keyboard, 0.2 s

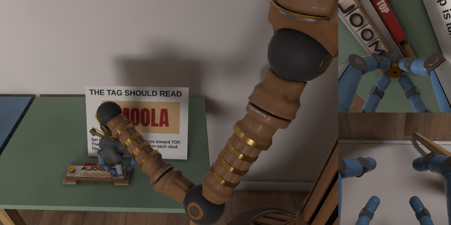R 449 874 1053, -11 99 12, -70 -16 70, 90, tips 0 -55 179, 54 0 179, 0 55 179, -54 0 179. L -211 922 728, 0 100 -1, -21 1 98, 28, tips 0 23 179, 24 0 179, 0 -24 179, -24 0 179. Base. Camera 973, -2 66 75, 100 3 0

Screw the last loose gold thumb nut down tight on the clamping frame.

L> f1 e3 x9 thumb 0 -3 0 index -5 0 0 middle 0 5 0 ring 4 0 0
